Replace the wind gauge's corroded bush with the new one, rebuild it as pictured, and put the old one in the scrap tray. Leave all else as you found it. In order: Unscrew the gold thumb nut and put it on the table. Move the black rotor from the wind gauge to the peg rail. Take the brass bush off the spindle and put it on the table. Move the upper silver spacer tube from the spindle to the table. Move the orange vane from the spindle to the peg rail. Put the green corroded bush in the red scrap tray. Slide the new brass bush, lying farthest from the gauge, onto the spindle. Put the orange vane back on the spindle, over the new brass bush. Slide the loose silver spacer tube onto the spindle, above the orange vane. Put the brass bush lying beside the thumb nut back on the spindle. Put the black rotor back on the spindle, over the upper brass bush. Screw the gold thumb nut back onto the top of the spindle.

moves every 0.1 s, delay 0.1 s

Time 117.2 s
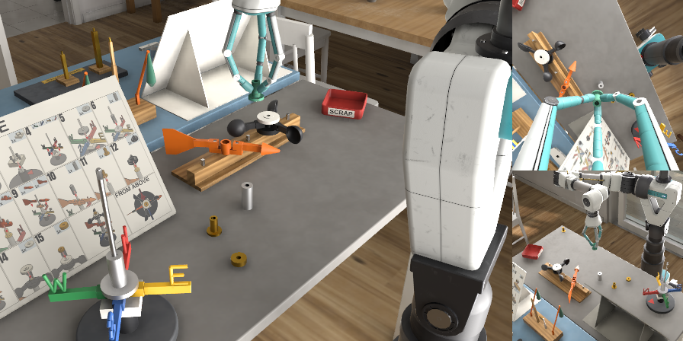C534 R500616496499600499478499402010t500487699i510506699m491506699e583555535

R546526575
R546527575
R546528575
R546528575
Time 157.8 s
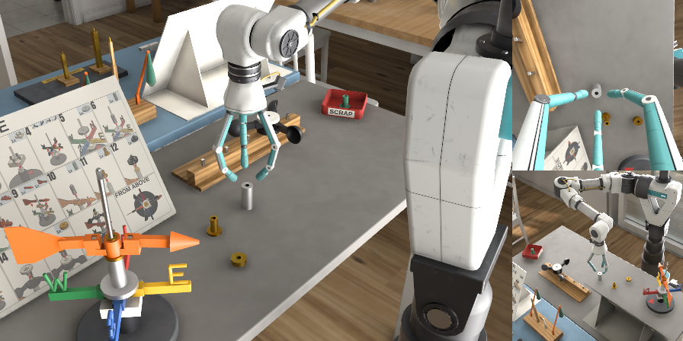C534 R494659486500600499510499401044t500471700i525515700m476515700e568564535

hold
hold
hold
hold
R500511499
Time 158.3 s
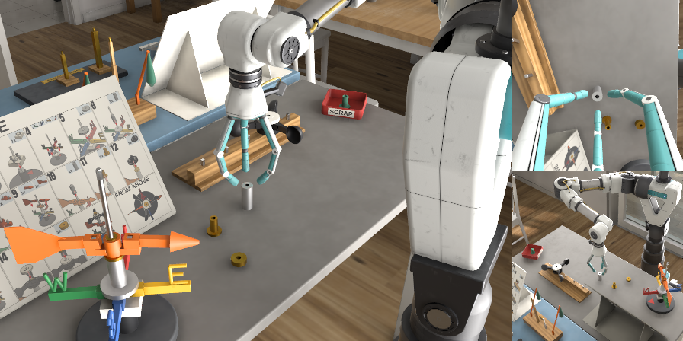C534 R494662487500600500510500400044t500471700i525515700m476515700e569565535

R500521499
R500526499
R500522499
R501514499
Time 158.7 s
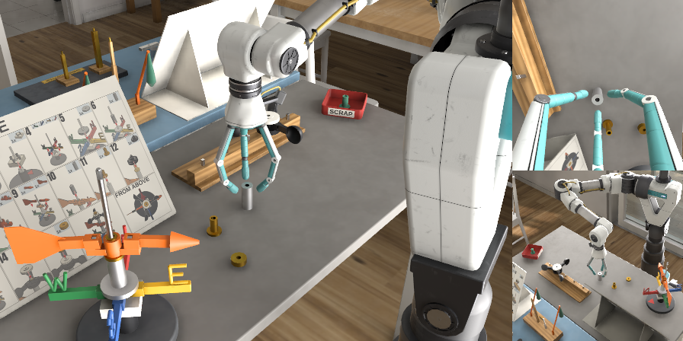C534 R494666487500600500510500401044t500471700i525515700m476515700e568568535

hold
hold
Rt500504500i497498500m503498500
Rt500509500i492495500m507495500
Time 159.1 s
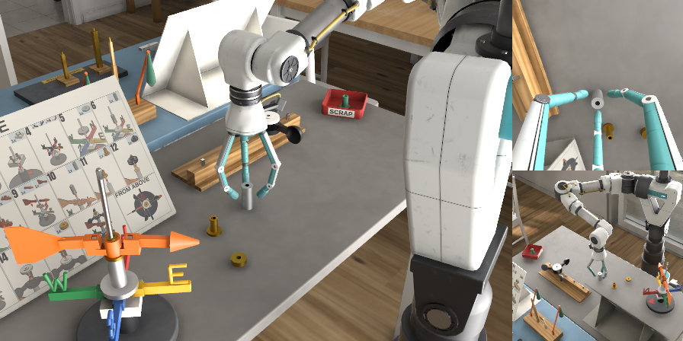C534 R494670487500600500510500401044t500471700i524515700m476514700e567570535

Rt500513500i489493500m511493500
Rt500504499i495497499m505497499
Rt500509497i489494496m511494496
Rt500501500i499499500m501500500
